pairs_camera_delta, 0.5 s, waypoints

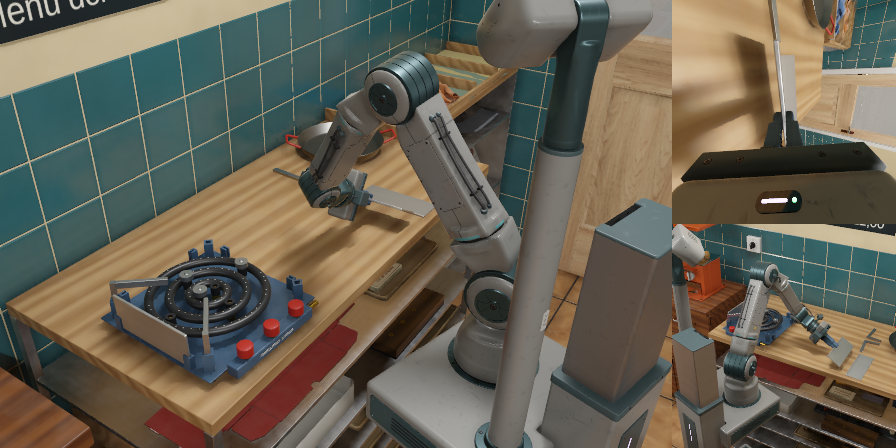R 70 -60 1573, 46 7 88, 29 -95 -8, 5. Base. Camera 845, 0 -85 -53

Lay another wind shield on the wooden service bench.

position x=+11 y=+19 z=+18 rotation rx=+0.3 ry=+0.8 rz=+0.3 grip=+40
